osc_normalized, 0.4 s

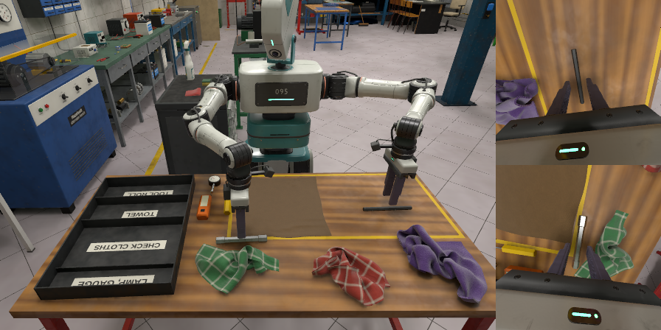R 615 -151 878, 0 0 -100, 100 6 0, 42. L 470 354 878, 0 1 -100, -100 -3 0, 40. Base. Camera 1299 -106 1535, -85 -2 -53, -1 100 -2

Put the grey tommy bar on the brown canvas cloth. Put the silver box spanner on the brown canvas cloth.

[0.013, 0.003, -0.124, 0.000, 0.000, 0.000, 0.35, 0.003, 0.007, -0.132, -0.011, -0.004, 0.000, 0.42, 0.000, 0.000, 0.000]
